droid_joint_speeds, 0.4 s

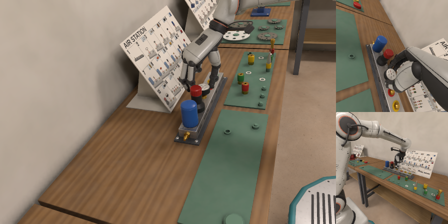R joints 13 15 87 15 73 -90, 663 -8 79, 0 0 -100, 71 71 0, 42, tips 21 35 177, 34 98 178, 9 99 177, -14 57 91, -30 56 82. Torso joints 249. Base. Camera 396 801 598, 38 -72 -58, -92 -37 -13

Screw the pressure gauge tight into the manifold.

[-0.20, -0.32, 0.40, -0.34, -0.83, 1.67, 0.81, 0.001, 0.005, -0.001, -0.001, -0.004, -0.002, -0.001, -0.004, -0.002, 0.000, 0.001, -0.012, 0.000, 0.003, -0.010, 0.000, 0.000, 0.000, 0.000]
